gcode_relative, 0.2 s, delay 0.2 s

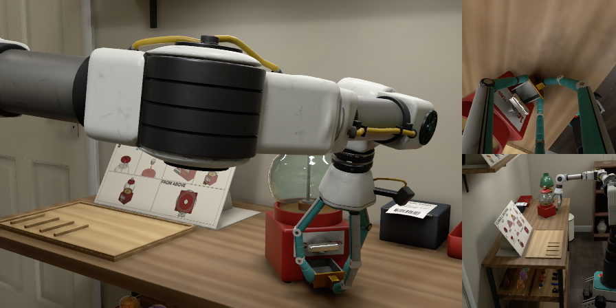R 552 -483 28, 15 20 -97, -98 13 -12, 43, tips 0 -31 199, 15 10 197, -28 19 199. Base. Camera -169 -898 359, 74 65 -15, 66 -75 0

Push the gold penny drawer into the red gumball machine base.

G91 G1 X0.6 Y4.9 Z3.8 A-2.4 B1.3 C-1.4 S27.0
